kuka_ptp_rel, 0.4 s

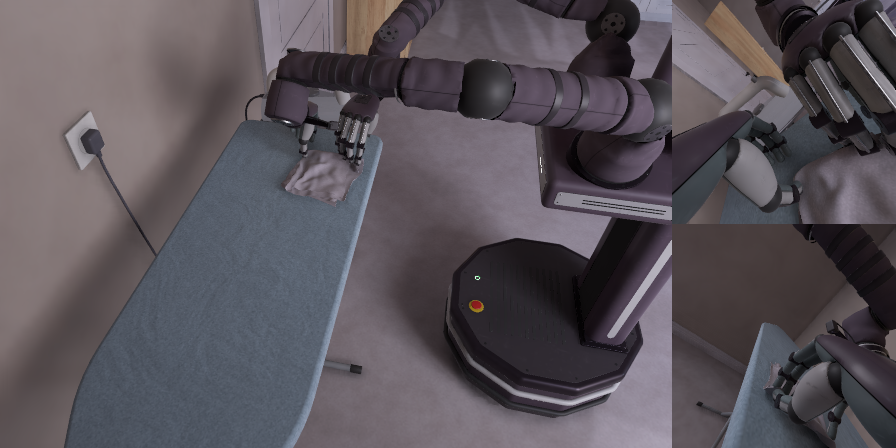R joints 12 67 51 89 0 17 -80, 602 200 905, 10 50 -86, 10 85 51, 0, tips 15 39 137, 21 52 140, 4 50 139, -13 48 136, -28 50 121. L joints 24 63 45 56 -14 65 -87, 732 167 900, 9 -17 -98, -4 98 -17, 36, tips 15 -17 139, 21 -68 140, 4 -68 141, -13 -68 136, -27 -71 120. Torso joints 530. Camera 437 1115 1622, 16 -69 -71, -97 -22 -1

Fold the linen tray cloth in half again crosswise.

R: PTP_REL {A1 0.00, A2 -0.02, A3 0.00, A4 0.06, A5 0.01, A6 -0.04, A7 -0.01}
L: PTP_REL {A1 0.36, A2 -1.28, A3 0.39, A4 -0.53, A5 0.36, A6 1.73, A7 0.19}
L: GRIP(36.3)
